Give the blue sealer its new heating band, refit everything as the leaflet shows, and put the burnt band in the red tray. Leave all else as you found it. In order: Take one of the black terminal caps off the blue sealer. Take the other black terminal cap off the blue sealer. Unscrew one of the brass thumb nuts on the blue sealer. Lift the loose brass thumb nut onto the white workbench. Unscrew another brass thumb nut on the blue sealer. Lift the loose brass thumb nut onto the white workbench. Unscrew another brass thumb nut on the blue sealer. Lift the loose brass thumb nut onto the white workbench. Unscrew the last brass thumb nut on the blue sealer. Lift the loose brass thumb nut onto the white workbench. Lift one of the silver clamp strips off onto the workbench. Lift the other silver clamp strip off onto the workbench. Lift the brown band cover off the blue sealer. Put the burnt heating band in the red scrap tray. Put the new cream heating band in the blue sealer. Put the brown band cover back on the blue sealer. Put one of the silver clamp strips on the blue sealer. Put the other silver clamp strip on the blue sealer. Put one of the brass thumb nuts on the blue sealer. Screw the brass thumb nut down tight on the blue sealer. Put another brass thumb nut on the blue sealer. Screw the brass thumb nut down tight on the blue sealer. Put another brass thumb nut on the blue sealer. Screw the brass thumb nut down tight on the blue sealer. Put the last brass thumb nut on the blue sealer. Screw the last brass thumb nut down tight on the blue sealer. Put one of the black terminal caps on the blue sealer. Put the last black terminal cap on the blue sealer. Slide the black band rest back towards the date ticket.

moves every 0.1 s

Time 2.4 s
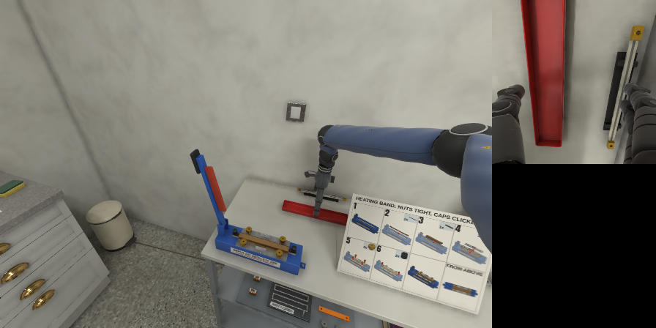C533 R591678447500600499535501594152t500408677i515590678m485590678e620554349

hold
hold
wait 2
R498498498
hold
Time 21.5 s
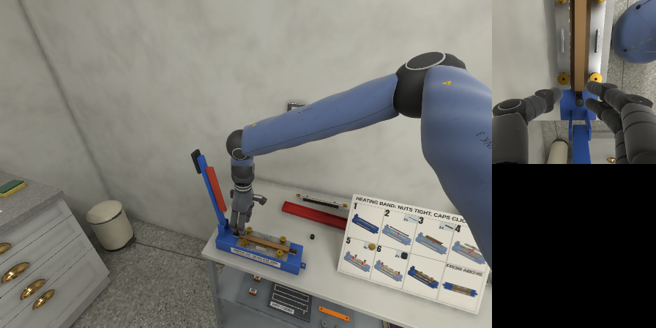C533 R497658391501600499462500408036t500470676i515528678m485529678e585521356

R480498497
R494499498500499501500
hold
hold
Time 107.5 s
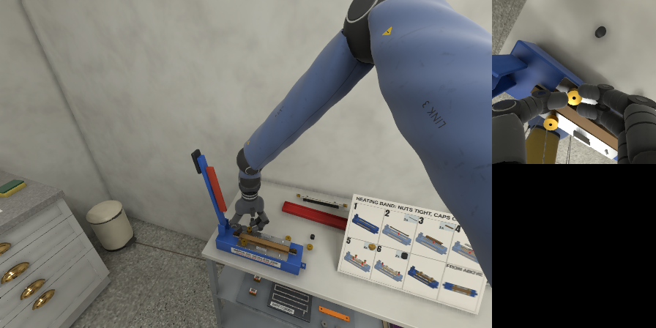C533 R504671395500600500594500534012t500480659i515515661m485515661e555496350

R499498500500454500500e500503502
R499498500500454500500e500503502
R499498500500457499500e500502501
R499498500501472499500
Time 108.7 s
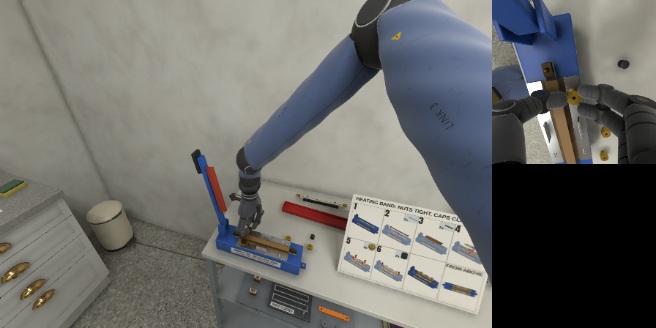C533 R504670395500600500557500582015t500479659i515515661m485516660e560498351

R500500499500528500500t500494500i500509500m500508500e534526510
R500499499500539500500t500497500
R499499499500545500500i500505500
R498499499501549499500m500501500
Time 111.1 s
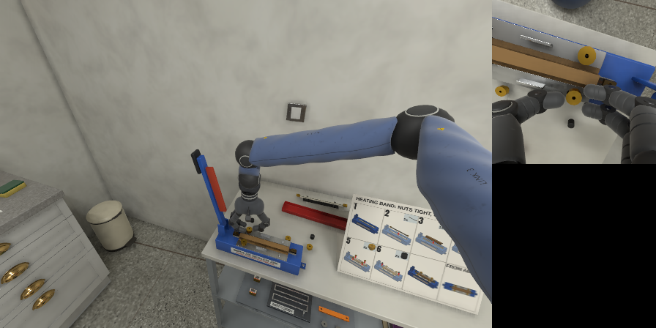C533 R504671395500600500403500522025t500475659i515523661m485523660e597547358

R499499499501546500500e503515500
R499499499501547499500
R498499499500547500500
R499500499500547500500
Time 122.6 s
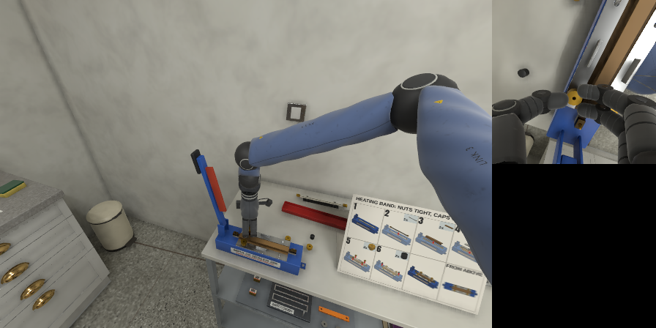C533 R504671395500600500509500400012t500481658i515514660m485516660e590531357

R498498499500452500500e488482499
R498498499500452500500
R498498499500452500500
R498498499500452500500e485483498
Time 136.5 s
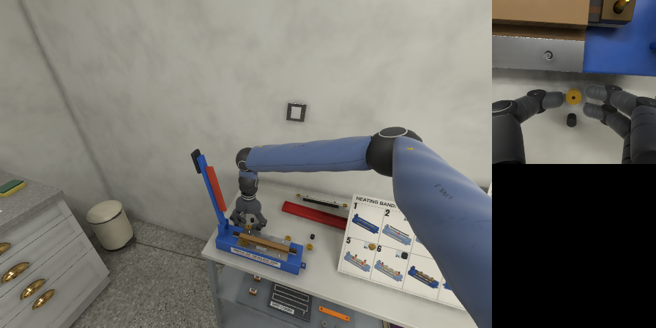C533 R503686412500600500406500535028t500474659i515524660m485525660e589561360

R499473499500505500500
R499458499500510500500
R501449496500514500500e496440498
R505450482500518500500e504433494
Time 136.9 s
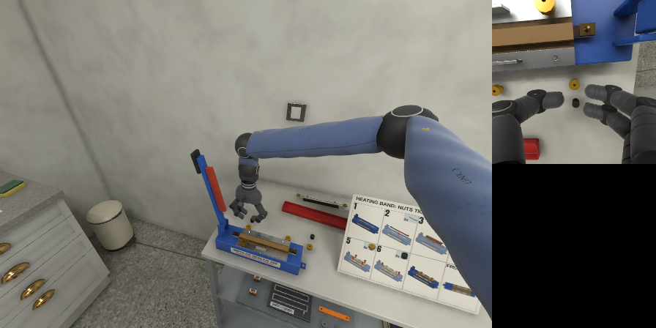C533 R504668410500600501414500550028t500474659i515524660m485525660e591548359

R509455467500521500500e516445489
R513473455499520500500e527472488
R515487448499518500500e531492489
R513496444499519500500e529504491
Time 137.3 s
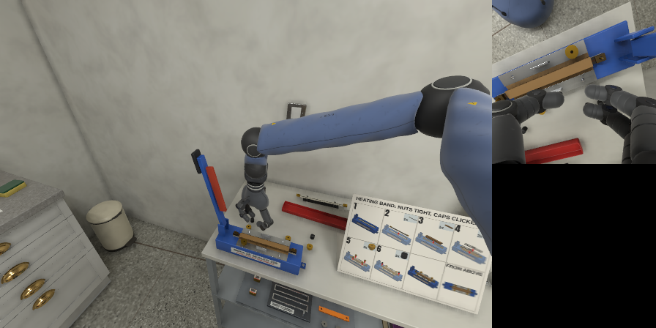C533 R510657390500600502433499574028t500474659i515524660m485525660e602532355

R503500448498520500500e519508495
R479503470498521500500e490513506
R461509491499521500500e470517513
R467522501499518499500
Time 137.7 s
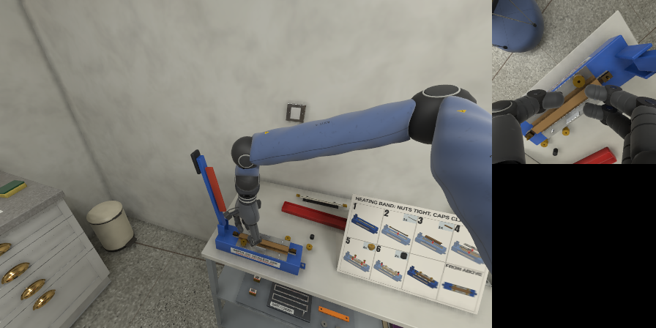C533 R500661380500600501459499591028t500474659i515524660m485525660e600536356

R484532502499513499500
R496525500500507501500
R500515499
hold
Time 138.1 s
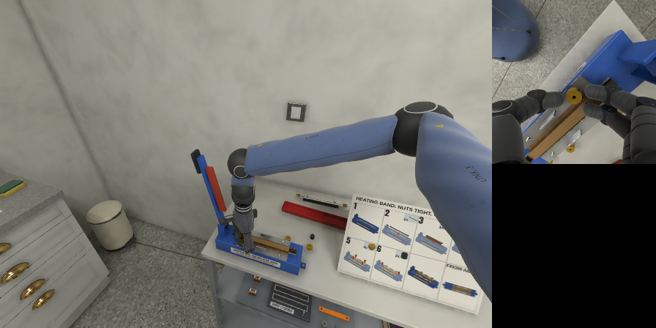C533 R498671380500600500468500595028t500474659i515524660m485525660e596545358

hold
R498499499
hold
hold
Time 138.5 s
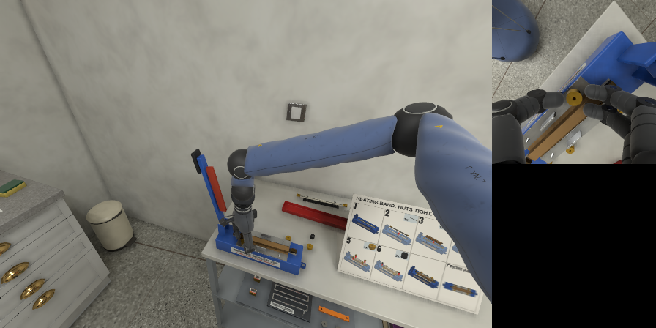C533 R498671380500600500468500595028t500474659i515524660m485525660e596546358

hold
R500499500
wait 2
Rt500501500i500499500m500499500
Rt500505500i500495500m500495500
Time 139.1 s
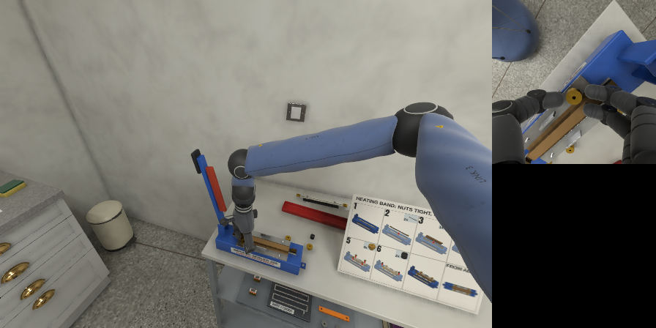C533 R499671380500600500468500595028t500474659i515524660m485525660e596546358

hold
Rt500504500i500495500m500495500
Rt500503500i500495500m500495500
Rt500498500i500495500m500495500
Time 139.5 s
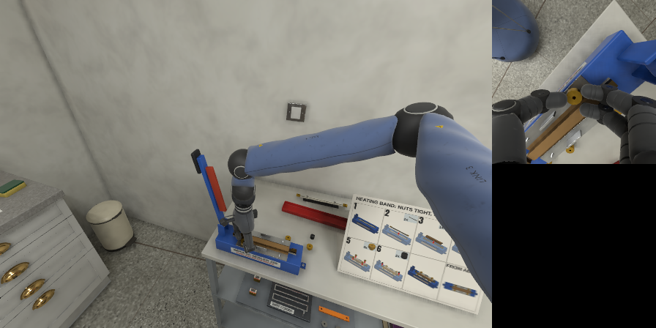C533 R499671380500600500468500595017t500479659i515519660m485519660e596546358

Ri500495500m500495500
R499499499i500495500m500495500
Ri500499500m500495500
Rm500495500
Ri500500499m500494499
Rm500494499
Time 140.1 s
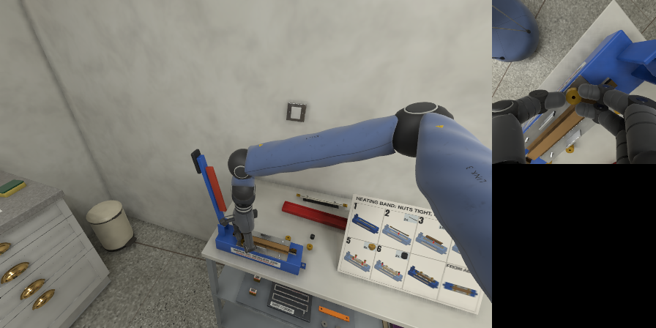C533 R499671380500600500468500595015t500477659i515515660m485512661e596546358

Rt500503499i500498499m500498498
R499499498t500506498i500496498m500497497
Rt500508497i500494497m500495496
Rt500507497i500493497m500493496
Rt500507497
R499499498500487499500t500508497i500492497m500492496e496494501
R499499499500467499500
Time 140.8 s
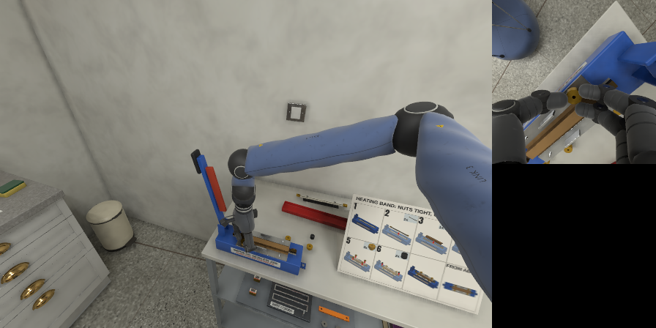C533 R499671380500600500460500592012t500480659i515516661m485513661e595545358

R499499499500455500500i500491496e494487500
R499499499500452500500
R499499498500452500500e494484499
R499499498500452499500
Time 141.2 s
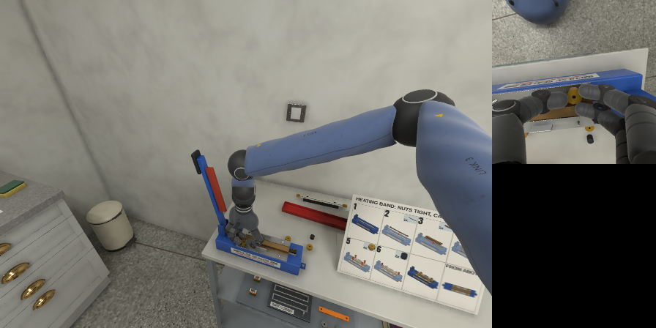C533 R499671380500600500410500543012t500480659i515516661m485512661e593538358

R499499498500452499500
R500499498500452500500e492484499
R500499499500452500500
R500499499500452499500e490484499
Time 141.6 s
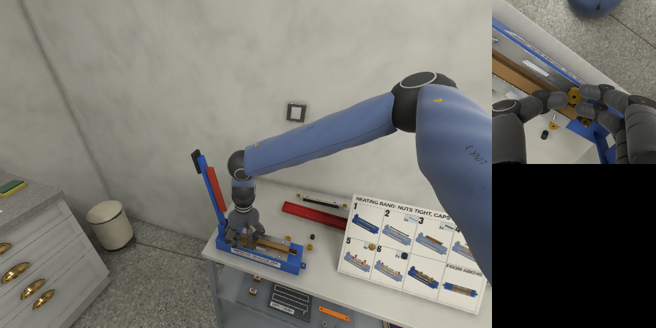C533 R499671380500600500404500471012t500480659i515516661m485512662e589530358

R500499499500452499500
R500499499500452500500e490484498
R501499499500452500500
R501499499500453500500e488483498
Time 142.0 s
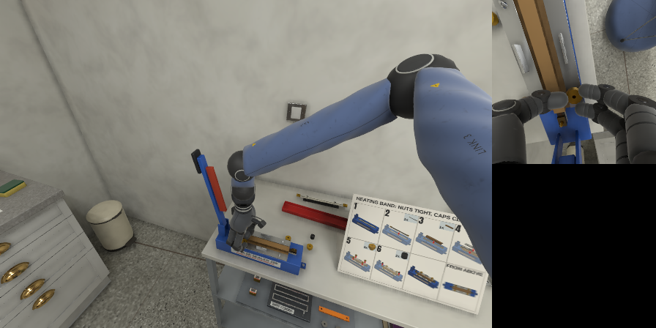C533 R499670380500600500450500414012t500480659i515516661m485512662e585522357

R501499499500452499500
R501499499500452499500
R501499500500452500500e486485497
R501499500500453500500
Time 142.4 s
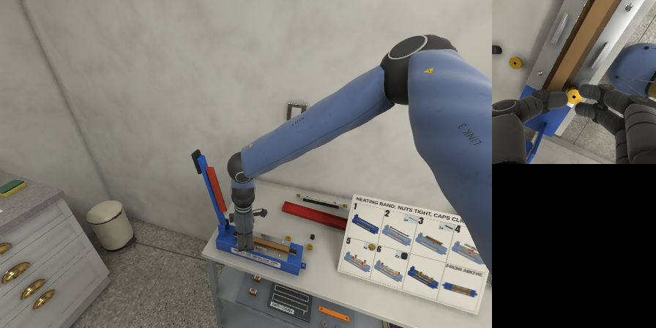C533 R499671380500600500522500402012t500480659i515516661m485512662e578514356

R501499500500452499500e483483496
R501499501500451499500
R501499501500451500500e481482495
R501499501500450500500
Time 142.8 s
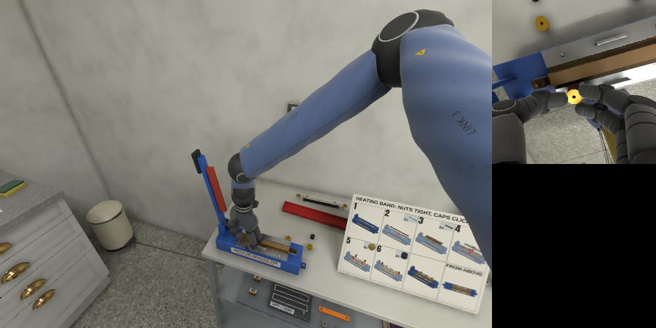C533 R499671380500600500583500444012t500480659i515516661m485512662e570505353

R501499501501450499500
R500499501501450499500
R500499501500450499500e477486494
R500499501500450500500
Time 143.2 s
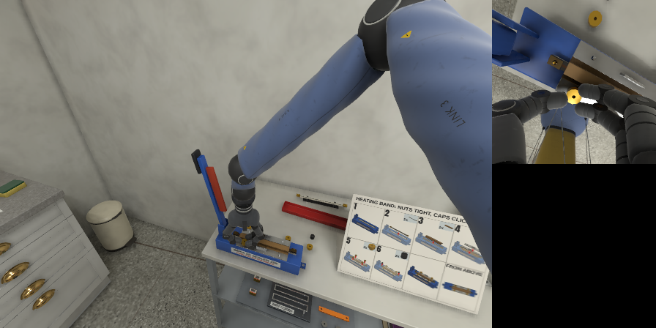C533 R499671380500600500598500518012t500480659i515515661m485512662e561498351

R499499501500450500500e476487494
R499499501500451499500
R499499501500453499500
R499499501500457500500
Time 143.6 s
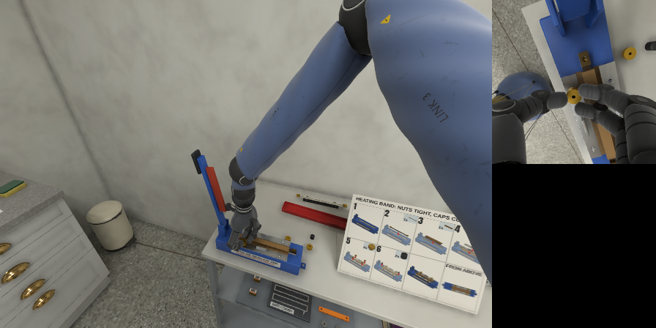C533 R499671380500600500559500581012t500479659i515515661m485512661e551492348

R499499501501474500500
R499499501501491500500
hold
hold
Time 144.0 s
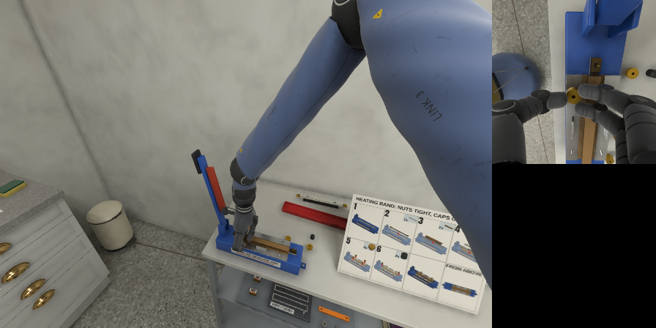C533 R499671380500600500538500593012t500479659i515515661m485512661e548490347

R499499500500502499500t500506497i500493497m500495497e505506503
R499499500500504499500t500502499i500498499m500498499e512509506
R499499500500509500500t500499500i500501500m500501500e521514509
R498499500501516500500t500498500i500503500m500503500e531520511
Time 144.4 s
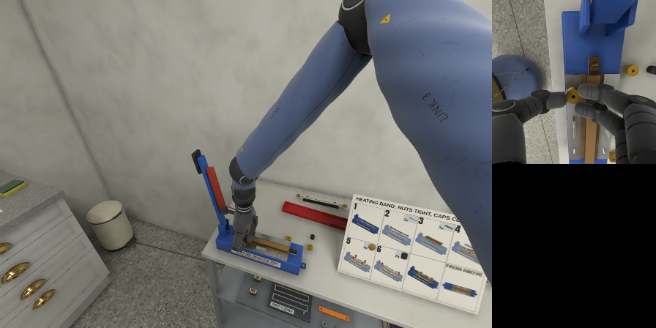C533 R499671380500600500544500590012t500479659i515515661m485512661e553493348

R499499500501527500500t500496500i500504500m500504500e535524512
R499499499500537500500t500495500i500505500m500505500
R499500499500543500500i500507499m500510499
R498500499501546500500t500499500i500505499m500508499
